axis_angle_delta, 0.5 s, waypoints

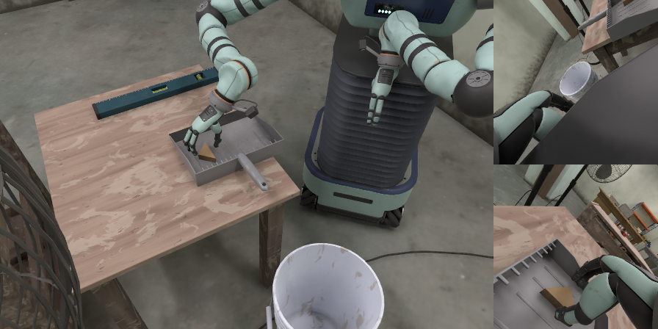R 514 -412 589, 5 -4 -100, 70 -71 7, 46, tips 13 10 104, 18 69 105, 4 68 105. L 277 -20 614, -9 0 -100, -100 0 9, 81, tips 13 10 103, 18 -89 104, 3 -90 105. Camera 1125 -92 1262, -64 -22 -74, -30 95 -3

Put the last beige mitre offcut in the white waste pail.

right position: 0.0 0.2 -2.0; rotation: -1.00 0.00 0.03 0.5; gripper: 4.6; thumb: 0.0 0.0 0.0; index: 0.0 0.0 0.0; middle: 0.0 0.0 0.0
